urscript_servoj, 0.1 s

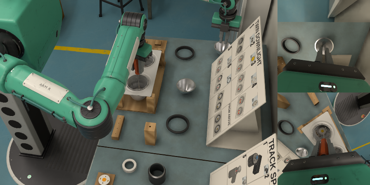R joints 84 24 -79 110 -92 100 18, 490 -29 945, -1 -1 -100, -93 36 0, 25. L joints 83 20 -79 42 -100 91 -79, 806 251 881, 0 0 -100, 98 -17 0, 9. Torso joints 570. Base. Camera 738 -957 1868, -18 65 -74, 98 19 -6
servoj([1.4676, 0.4102, -1.3875, 1.9277, -1.6084, 1.7424, 0.3058]) # right
rq_move(198) # right
servoj([1.4562, 0.3484, -1.3842, 0.7339, -1.7511, 1.5885, -1.3707]) # left
rq_move(233) # left
set_torso([0.570])
set_base([0.000, 0.000, 0.0000])

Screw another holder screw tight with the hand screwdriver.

servoj([1.4622, 0.4102, -1.3927, 1.9322, -1.6201, 1.7395, 0.3865]) # right
rq_move(255) # right
servoj([1.4566, 0.3471, -1.3843, 0.7316, -1.7510, 1.5887, -1.3718]) # left
rq_move(232) # left
set_base([0.000, 0.000, -0.0002])
